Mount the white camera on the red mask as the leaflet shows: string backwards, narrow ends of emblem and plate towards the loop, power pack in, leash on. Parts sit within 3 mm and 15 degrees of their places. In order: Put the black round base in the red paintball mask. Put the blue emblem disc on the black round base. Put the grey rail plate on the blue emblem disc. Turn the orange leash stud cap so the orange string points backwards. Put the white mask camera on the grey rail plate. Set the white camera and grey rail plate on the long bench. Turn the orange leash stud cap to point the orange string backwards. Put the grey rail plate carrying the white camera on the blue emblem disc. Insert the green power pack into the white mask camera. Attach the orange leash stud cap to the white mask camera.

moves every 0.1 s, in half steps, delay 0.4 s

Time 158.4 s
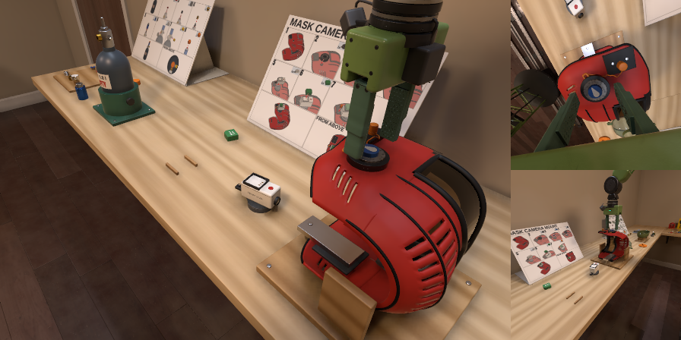C536 R537560342500600499581501558060e485415280

R501512501
R500506500
hold
hold
R501500499500500500460
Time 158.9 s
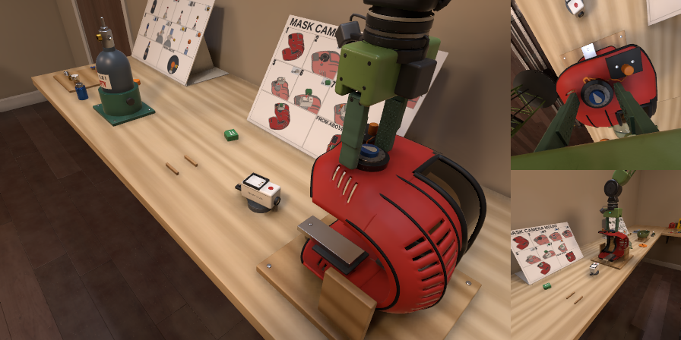C536 R537564343500600499581501558060e486417282

R501502499500500500460
R500502500500500500460
R500502500500500500490
R500500500500500500490
R500500500500500500490
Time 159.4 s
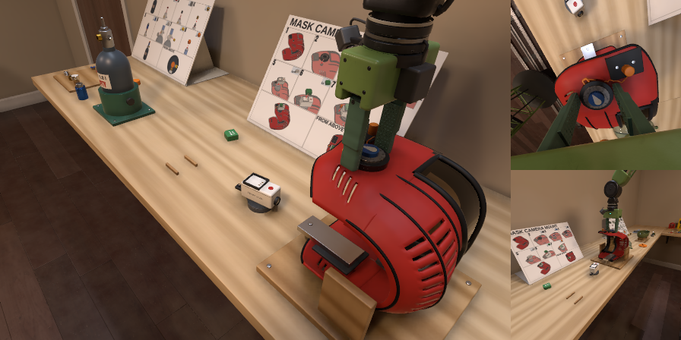C536 R537565343500600499581501558053e486417282

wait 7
R499498499
hold
hold
R500496500
hold
hold
R500494500
hold
hold
R499492499
hold
hold
R500494500
R500500500
hold
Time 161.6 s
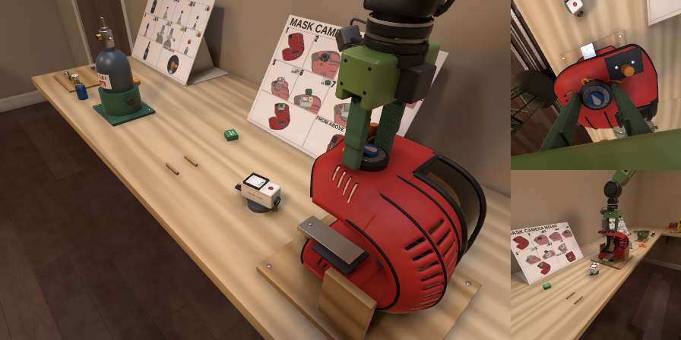C536 R537565343500600499581501558052e486417282

hold
hold
R500500500500504500500
R501498501500510500500
R501498501500514500500
